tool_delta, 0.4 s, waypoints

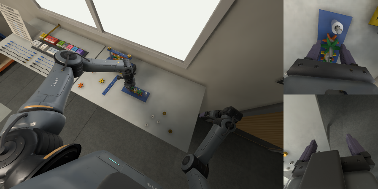R 510 747 90, 0 100 0, 89 0 -46, 94. L -98 780 371, 0 100 0, 45 0 89, 57. Base. Head 28 69. Camera 849, 0 93 36, 100 0 0

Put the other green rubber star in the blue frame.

R500500500 L499499505500499500515
